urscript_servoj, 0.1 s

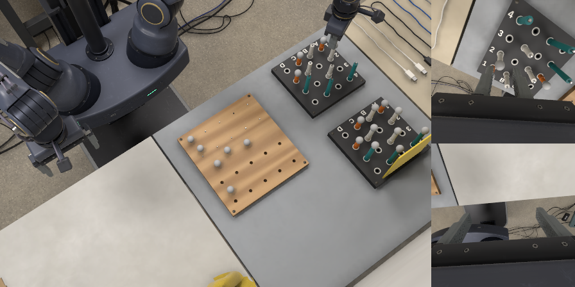R joints -11 4 4 94 -20 87 16, 385 -224 1060, 0 0 -100, 0 -100 0, 110. L joints 35 25 -3 70 -15 73 -9, 427 553 924, 0 0 -100, 43 -90 0, 32. Torso joints 430. Base. Camera 939 -141 2063, -36 19 -92, 56 83 -5
servoj([-0.1846, 0.0726, 0.0669, 1.6429, -0.3434, 1.5205, 0.2855]) # right
rq_move(0) # right
servoj([0.6055, 0.4442, -0.0535, 1.2150, -0.2645, 1.2755, -0.1558]) # left
rq_move(181) # left
set_torso([0.430])
set_base([0.000, 0.000, 0.0000])

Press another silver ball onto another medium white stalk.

servoj([0.5262, 0.3958, -0.0467, 1.2486, -0.2850, 1.3153, -0.0757]) # left
set_base([0.000, 0.000, 0.0001])
